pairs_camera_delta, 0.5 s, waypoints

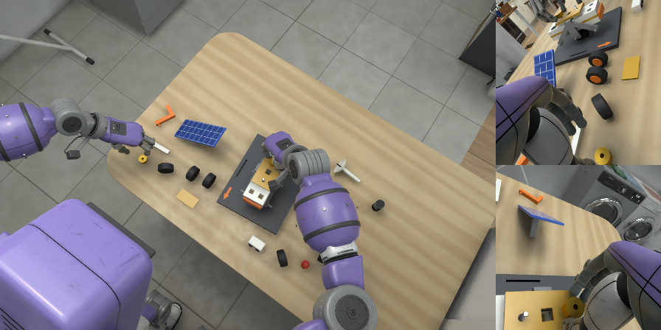R 70 -12 1007, 0 35 94, -43 -85 31, 28, tips 16 26 124, 24 68 125, 6 70 125, -10 42 57. L -308 -40 1057, -1 33 94, -100 8 -4, 38, tips 15 -20 124, 24 -73 126, 6 -73 125, -10 -41 66. Base. Camera 1058, 0 -34 -94

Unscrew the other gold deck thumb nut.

R: position x=-1 y=+0 z=+0 rotation rx=+0.0 ry=+16.4 rz=+45.6 grip=+7 thumb thumb_x=+0 thumb_y=-3 thumb_z=+0 index index_x=+0 index_y=+4 index_z=+0 middle middle_x=+0 middle_y=+2 middle_z=+0 ring ring_x=+0 ring_y=-2 ring_z=+9 | L: position x=+0 y=+0 z=+0 thumb thumb_x=+0 thumb_y=-1 thumb_z=+0 index index_x=+0 index_y=+1 index_z=+0 middle middle_x=+0 middle_y=+0 middle_z=+0 ring ring_x=+0 ring_y=+0 ring_z=+0 | base forward=+0 left=+0 turn_left=+0.0
